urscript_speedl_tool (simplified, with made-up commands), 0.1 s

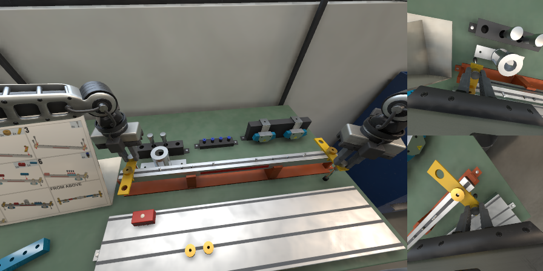R 421 396 272, 0 100 1, 92 0 -39, 19. L -225 396 291, 0 100 0, 99 0 12, 19. Base. Head -7 46. Camera 506, 0 72 70, 100 0 0

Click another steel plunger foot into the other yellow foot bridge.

right: speedl(in_tool([0.000, 0.000, 0.000, 0.00, 0.00, 0.00]), a=5)
right: rq_move(255)
left: speedl(in_tool([0.001, 0.001, -0.005, 0.00, 0.00, 0.00]), a=5)
left: rq_move(255)
set_base([0.000, 0.000, 0.00])
set_head([0.00, 0.00])
